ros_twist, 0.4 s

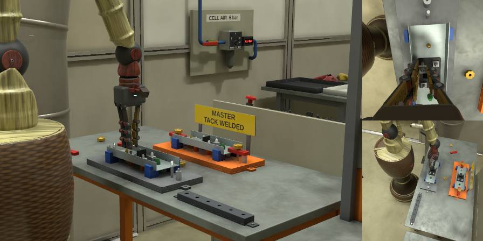R 415 48 94, 0 -2 -100, 98 22 0, 17. Base. Camera -263 -1592 530, 45 87 -20, 89 -46 0

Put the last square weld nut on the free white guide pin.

twist: {linear: {x: 0.000, y: 0.003, z: -0.024}, angular: {x: 0.01, y: -0.02, z: 0.00}}
gripper: {position: 0.011}
cmd_vel: {linear: {x: 0.000, y: 0.000}, angular: {z: 0.000}}
